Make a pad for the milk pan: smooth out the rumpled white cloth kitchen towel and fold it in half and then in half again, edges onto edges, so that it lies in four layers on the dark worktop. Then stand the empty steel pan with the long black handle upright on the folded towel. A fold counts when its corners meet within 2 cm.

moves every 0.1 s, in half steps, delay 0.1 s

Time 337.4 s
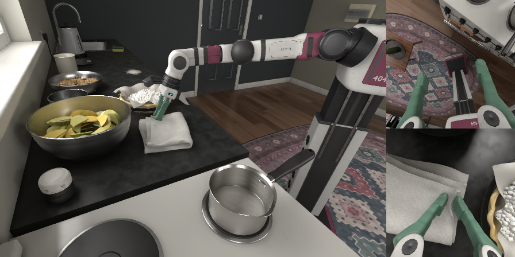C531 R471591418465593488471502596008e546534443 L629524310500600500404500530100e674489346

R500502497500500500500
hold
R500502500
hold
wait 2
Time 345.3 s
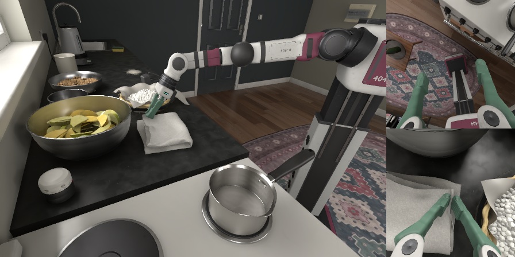C531 R463590418452585480470506595003e547536443 L629524310500600500404500530100e674489346

hold
hold
R500500500
hold
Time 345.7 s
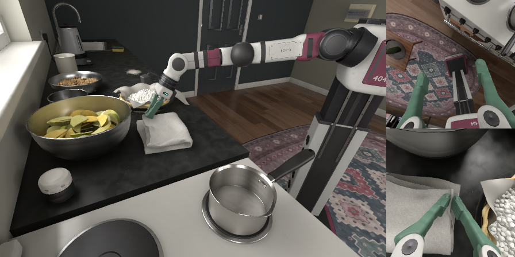C531 R463590418452585481471506596003e547536443 L629524310500600500404500530100e674489346

R500500500500500500540
R500500500500500500540
R500500500500500500540
R500502500500500500540
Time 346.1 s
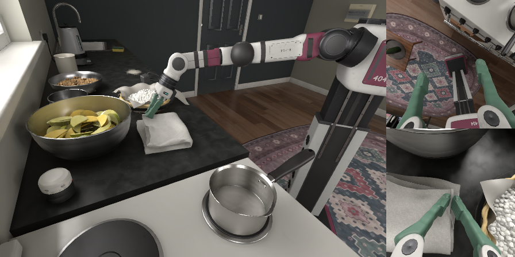C531 R463590418452585481471506596003e547536443 L629524310500600500404500530100e674489346

R500502500500500500540
R500502500500500500536
hold
hold
